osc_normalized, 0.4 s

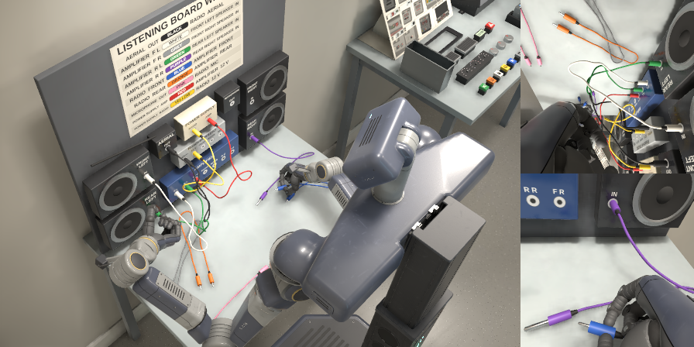R 456 -172 31, 15 42 -90, 87 -49 -8, 1, tips 18 34 106, 20 57 108, 7 45 63, -10 42 56, -22 41 51. L 490 272 329, 67 -73 13, 21 35 91, 12, tips 18 -28 106, 18 -67 108, 7 -44 74, -10 -40 66, -21 -39 59. Base. Camera -272 718 1571, 42 -45 -79, -71 -70 2

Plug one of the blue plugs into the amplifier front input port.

[0.034, 0.038, 0.125, 0.034, -0.056, 0.454, 1.00, 0.000, 0.000, 0.000, 0.000, 0.000, 0.000, 0.000, 0.000, 0.000, 0.000, 0.000, 0.000, 0.000, 0.000, 0.000, 0.000, 0.000, 0.000, 0.000, 0.000, 0.000, 0.75, 0.000, 0.000, 0.000, 0.000, 0.000, 0.000, 0.000, 0.000, 0.000, 0.000, 0.000, 0.000, 0.000, 0.000, 0.000, 0.000, 0.000, 0.000]
